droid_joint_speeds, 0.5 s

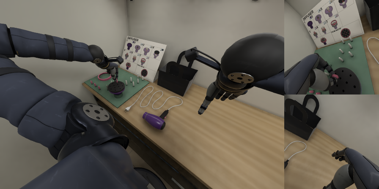R joints 113 7 -84 107 -102 98 -82, 435 76 235, 0 0 -100, 100 0 0, 96, tips 15 -12 123, 21 106 124, 4 106 125, -13 107 122, -28 104 102. L joints 42 135 -58 128 78 -41 59, 309 556 142, 0 0 -100, -77 -64 0, 0, tips 15 -36 125, 16 -57 126, 7 -45 63, -10 -43 56, -22 -41 51. Torso joints 582. Base. Head 49 44. Camera 104 62 497, 47 54 -70, 76 -65 0

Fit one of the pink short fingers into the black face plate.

[0.00, 0.00, 0.00, 0.00, 0.00, 0.00, 0.00, 0.00, 0.000, 0.000, 0.000, 0.000, 0.000, 0.000, 0.000, 0.000, 0.000, 0.000, 0.000, 0.000, 0.000, 0.000, 0.000, 0.00, -0.01, -0.04, 0.02, -0.07, 0.02, 0.05, 1.00, 0.000, 0.000, 0.000, 0.000, 0.000, 0.000, 0.000, 0.000, 0.000, 0.000, 0.000, 0.000, 0.000, 0.000, 0.000, 0.000, 0.000, 0.000, 0.000, 0.00, 0.00]
